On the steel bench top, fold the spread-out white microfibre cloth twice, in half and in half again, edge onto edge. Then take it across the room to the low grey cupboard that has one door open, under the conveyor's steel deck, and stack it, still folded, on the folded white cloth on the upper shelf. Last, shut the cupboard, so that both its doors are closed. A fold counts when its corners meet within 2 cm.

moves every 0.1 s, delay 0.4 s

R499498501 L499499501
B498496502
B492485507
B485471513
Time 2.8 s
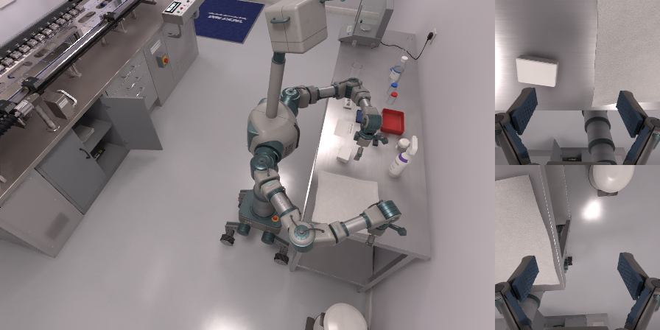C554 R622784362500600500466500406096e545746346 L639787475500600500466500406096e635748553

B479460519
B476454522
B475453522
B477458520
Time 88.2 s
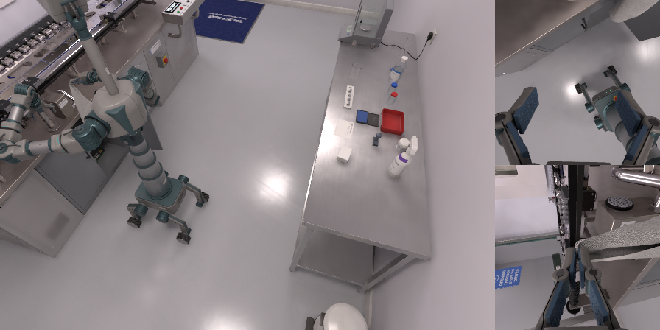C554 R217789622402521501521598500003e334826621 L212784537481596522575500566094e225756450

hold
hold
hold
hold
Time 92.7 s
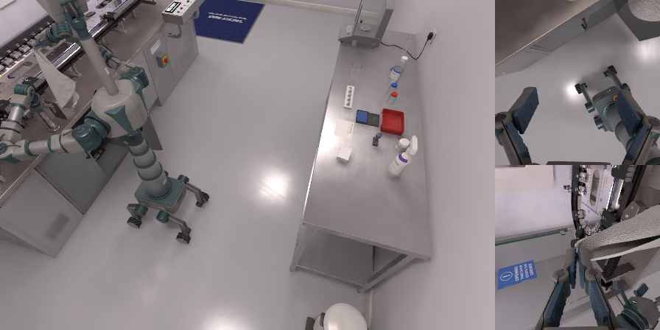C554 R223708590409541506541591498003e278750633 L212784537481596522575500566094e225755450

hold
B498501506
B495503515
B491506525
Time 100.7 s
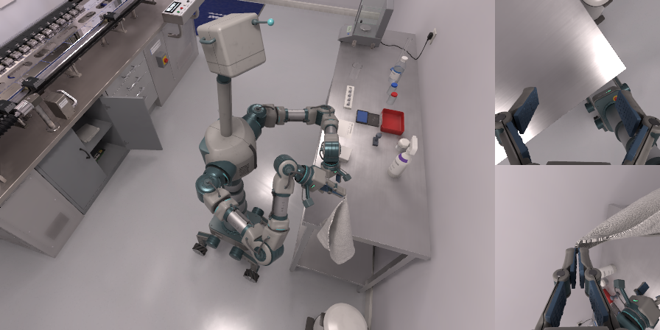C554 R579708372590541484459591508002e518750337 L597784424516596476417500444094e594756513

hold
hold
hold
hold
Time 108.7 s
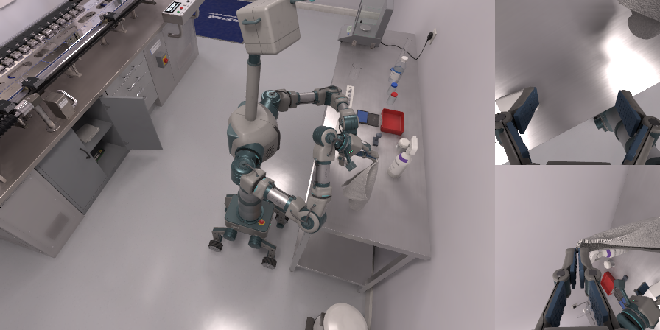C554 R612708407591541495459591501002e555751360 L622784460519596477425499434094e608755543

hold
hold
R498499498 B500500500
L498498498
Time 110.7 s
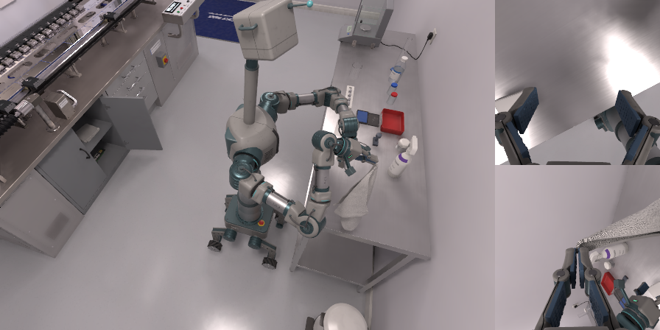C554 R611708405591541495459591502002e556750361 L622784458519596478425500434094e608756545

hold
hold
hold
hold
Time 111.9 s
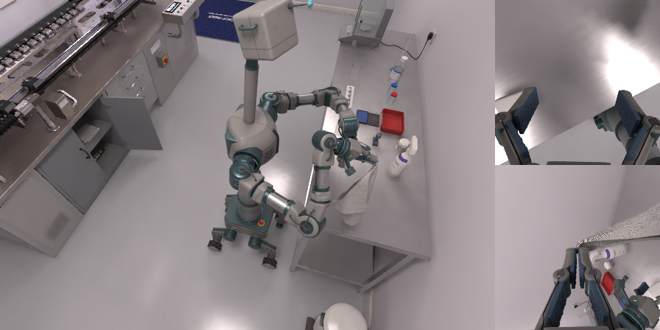C554 R611708405591541495459591502002e556750361 L622784458519596478425500434094e608756545

hold
hold
hold
hold
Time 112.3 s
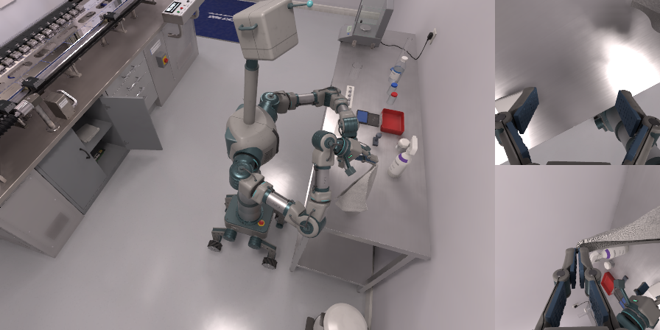C554 R611708405591541495459591502002e556750361 L622784458519596478425500434094e608756545

hold
hold
hold
hold
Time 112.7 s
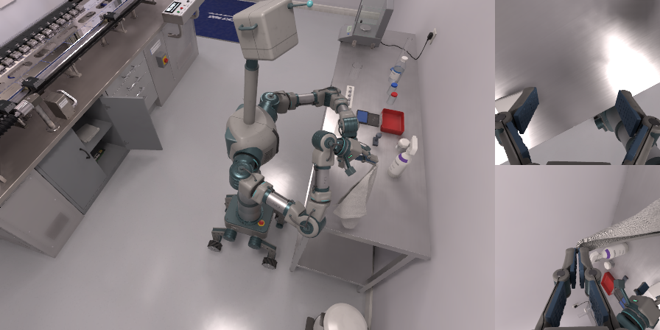C554 R611708405591541495459591502002e556750361 L622784458519596478425500434094e608756545

hold
hold
hold
hold
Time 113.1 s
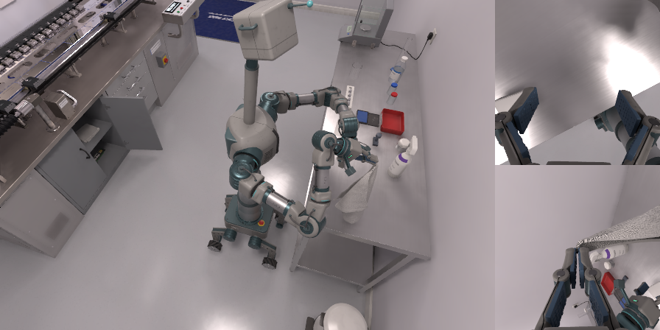C554 R611708405591541495459591502002e556750361 L622784458519596478425500434094e608756545

hold
hold
hold
hold
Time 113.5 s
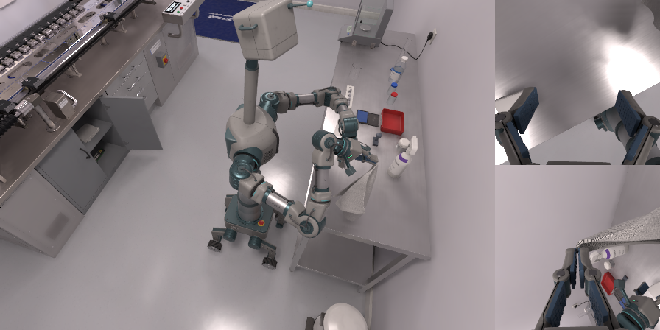C554 R611708405591541495459591502002e556750361 L622784458519596478425500434094e608756545

hold
hold
hold
hold
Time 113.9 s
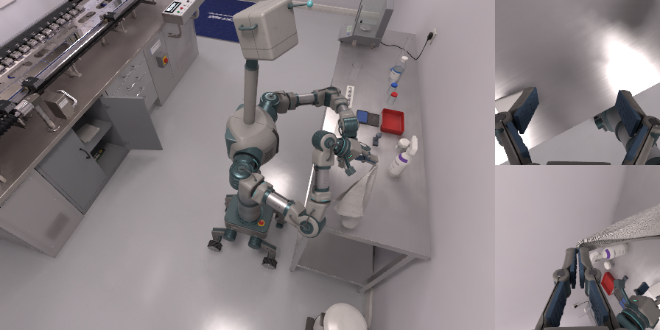C554 R611708405591541495459591502002e556750361 L622784458519596478425500434094e608756545

hold
hold
hold
hold
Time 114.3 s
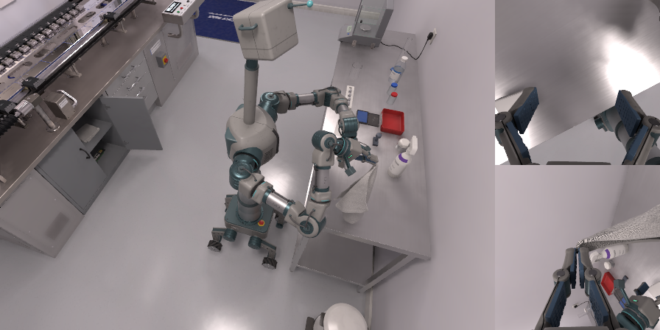C554 R611708405591541495459591502002e556750361 L622784458519596478425500434094e608756545

hold
hold
hold
hold
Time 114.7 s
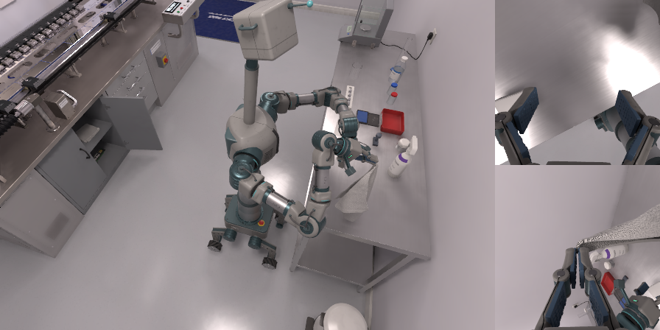C554 R611708405591541495459591502002e556750361 L622784458519596478425500434094e608756545

hold
hold
hold
hold
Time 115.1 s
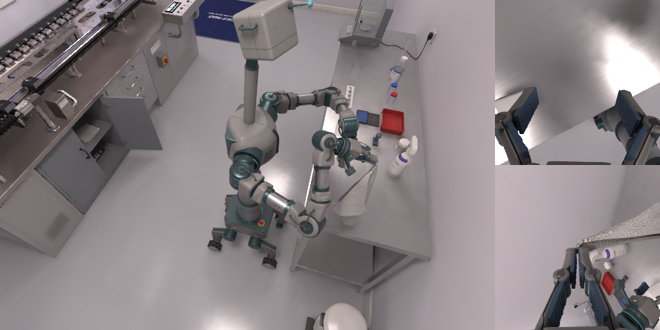C554 R611708405591541495459591502002e556750361 L622784458519596478425500434094e608756545

hold
hold
hold
hold
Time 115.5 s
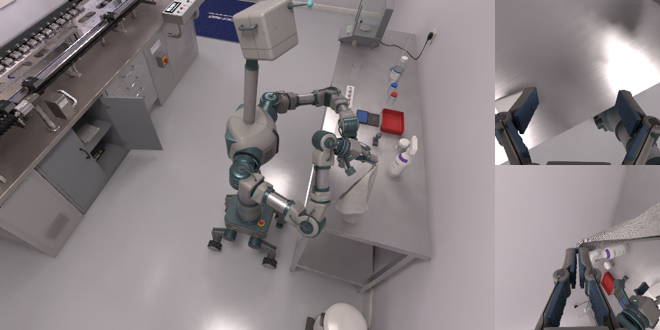C554 R611708405591541495459591502002e556750361 L622784458519596478425500434094e608756545

hold
hold
hold
hold
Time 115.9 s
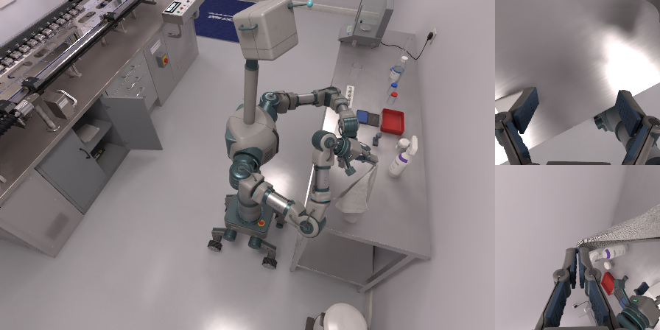C554 R611708405591541495459591502002e556750361 L622784458519596478425500434094e608756545

hold
hold
hold
hold
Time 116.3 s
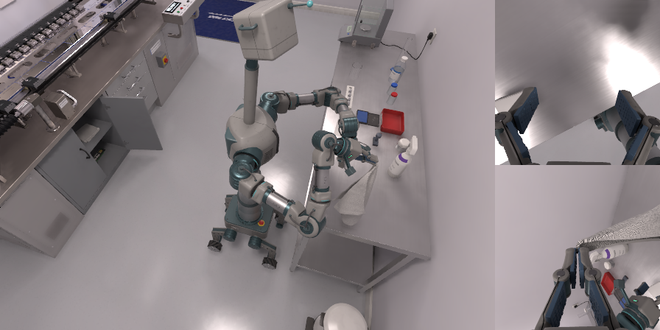C554 R611708405591541495459591502002e556750361 L622784458519596478425500434094e608756545

hold
hold
hold
R504498503e500499500 L500498502500488502500
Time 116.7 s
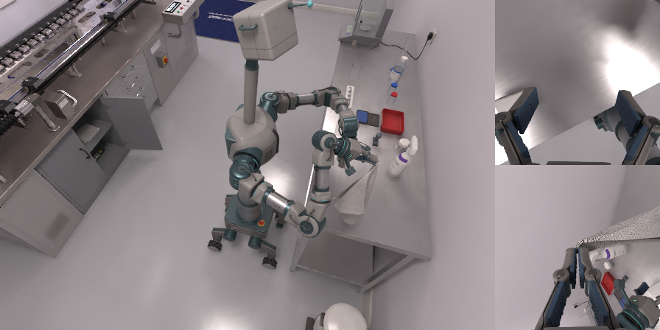C554 R611708405591541495459591502002e556750361 L622784458519596478425500434094e608756545

R509498505e500497500 L500497503501477505497
R511498506e499495499 L500497502501473506500
R511499506e499496499 L500497502501473506496
R510498506e499497500 L499497503501473506500e502488492
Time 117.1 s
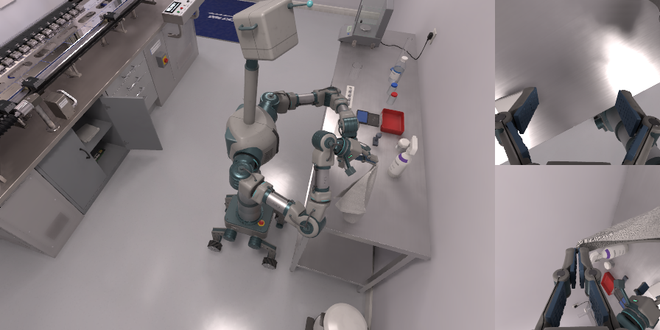C554 R611708405591541495459591502002e556750361 L622784458519596478425500434094e608756545

R509499506e500497500 L499497503501473506497
R510498506e501497502 L500496503501473506500e501486494
R510498505 L500497503501473506497e500483496
R510498506 L499497503501473506500
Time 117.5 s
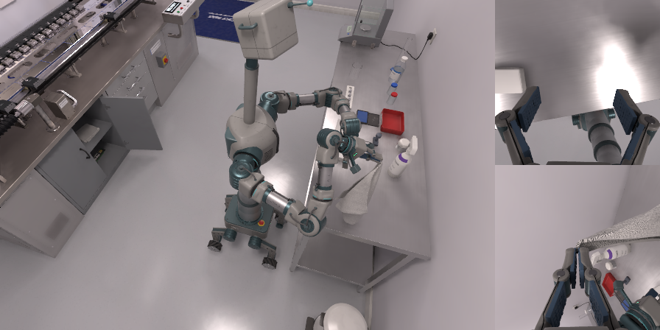C554 R617708407591541495459591502002e556747361 L623783459518597486456496411088e609754541

R510499506 L499496503501473506497e501492495
R511499505e504503504 L499498502501473506500e500492495
R511498505e505500507 L499497501501473506497
R511498505 L499497501499473506500
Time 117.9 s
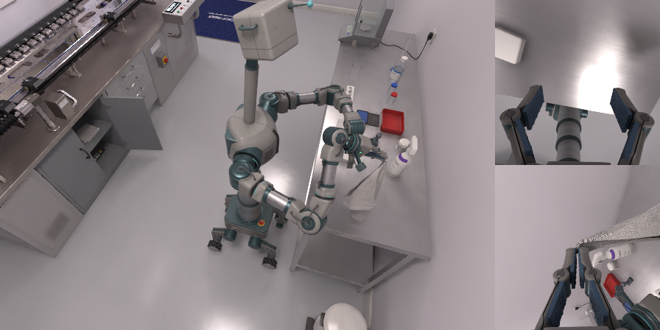C554 R622708409591541495459591502002e556745362 L623782460512599494497495400082e609747540

R511499504 L499498501497473505500
R511499504 L499500501495474504500
R511498503 L500500499492474504497
R511499502 L500500498491474503500
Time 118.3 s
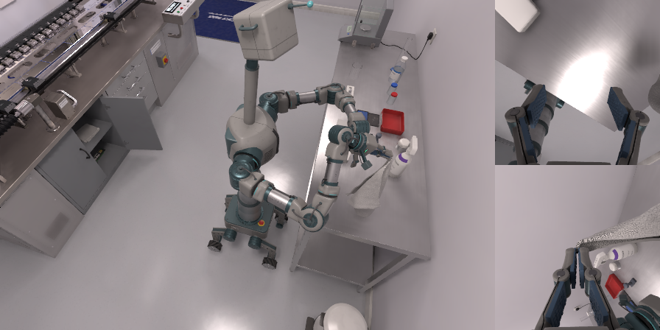C554 R627708411591541496459591502002e559745365 L623782461504600500538498408076e609744538

R511499502 L500500498491474503500
R511499501 L499500497490474503500
R511499501 L499501497490474503497
R512499501 L499500497491474503500
